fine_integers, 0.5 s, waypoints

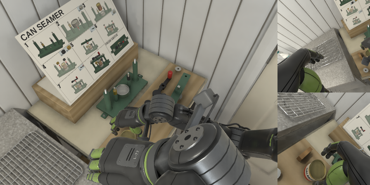R 466 -248 102, 0 1 -100, 100 7 0, 67, tips 15 5 125, 24 88 126, 6 88 126, -10 40 66, -21 39 60. L 357 -55 396, 0 0 -100, -100 0 0, 96, tips 15 12 123, 21 -106 124, 4 -106 125, -13 -107 122, -28 -104 102. Base. Camera 285 63 825, 24 -55 -80, -92 -39 -1
46585,-24791,10192,-21412,-22900,-62,6743,1525,550,12461,2412,8775,12560,617,8811,12556,-984,4040,6567,-2140,3869,5971,35722,-5540,39608,22219,-22206,-45,9600,1506,1196,12310,2111,-10563,12425,395,-10617,12531,-1256,-10692,12153,-2814,-10437,10222,0,0,0

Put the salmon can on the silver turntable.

46627,-25126,6361,-21529,-22884,-109,6301,1536,724,12463,2312,8574,12560,613,8641,12495,-985,4069,6563,-2117,3873,5978,35702,-5549,39622,22225,-22211,-31,9600,1503,1195,12310,2112,-10562,12425,395,-10616,12531,-1257,-10692,12153,-2815,-10437,10222,7,9,2
